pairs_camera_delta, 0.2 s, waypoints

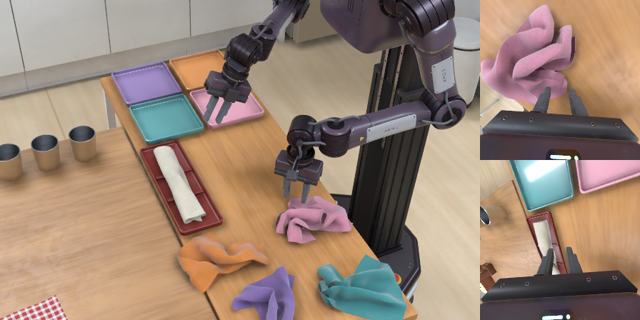R -71 -114 1927, -41 78 47, 87 19 45, 25. L 142 90 1863, -3 75 67, -93 -27 26, 36. Base. Camera 1339, 3 -74 -67

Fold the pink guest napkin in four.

R: position x=+0 y=+0 z=+0 rotation rx=+0.1 ry=-0.1 rz=+0.1 | L: position x=+1 y=+7 z=+7 rotation rx=+0.1 ry=-0.2 rz=+0.1 | base forward=+0 left=+0 turn_left=+0.0
